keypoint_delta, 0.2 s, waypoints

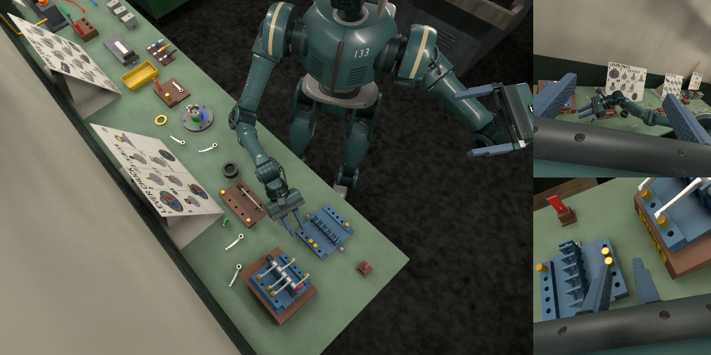R 24 978 292, 39 64 -66, -86 0 -52, 28. L 359 560 378, -99 7 -12, -13 -22 97, 110. Base. Camera 1062, -7 90 44, 100 7 0

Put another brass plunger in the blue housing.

R448499520500500501501500501 L500500500 B500500500
